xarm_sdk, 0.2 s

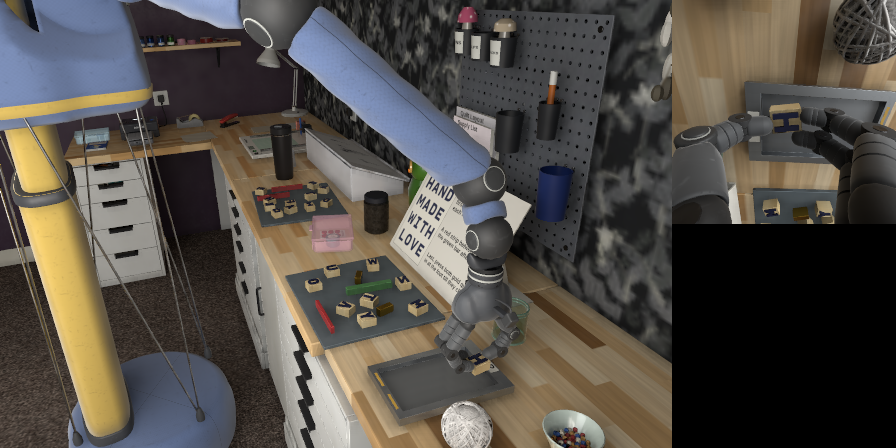R 547 -976 803, -1 1 -100, -99 15 1, 26, tips 0 -24 158, 15 27 160, -15 21 160. Base. Camera -36 -1573 1460, 41 82 -41, 89 -46 -4
arm.set_servo_cartesian([546.7, -976.4, 803.4, 179.5, 0.3, -98.5])
arm.set_gripper_position(144)
arm.move_thumb(0.0, -24.5, 158.3)
arm.move_index(15.2, 26.8, 160.1)
arm.move_middle(-15.2, 20.7, 159.6)
base.move(0.0, 0.0, 0.0)

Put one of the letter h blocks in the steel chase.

arm.set_servo_cartesian([546.7, -977.9, 796.4, 179.8, -0.2, -98.7])
arm.set_gripper_position(60)
arm.move_thumb(0.0, -16.8, 155.1)
arm.move_index(15.2, 14.9, 155.1)
arm.move_middle(-15.2, 20.0, 159.5)
